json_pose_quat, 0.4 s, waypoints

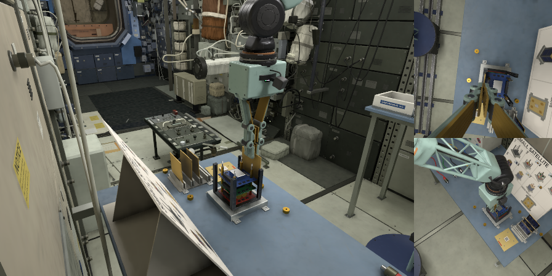R 818 -276 981, 0 0 -100, 100 0 0, 1. Camera 1262 250 1327, -45 -79 -42, -87 50 -1
{"arm": {"position": [0.818, -0.276, 0.981], "rotation": [0.002, 0.708, 0.707, -0.001], "gripper": 0.001}}

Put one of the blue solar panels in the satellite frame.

{"arm": {"position": [0.818, -0.276, 0.955], "rotation": [0.003, 0.708, 0.706, 0.001], "gripper": 0.000}}
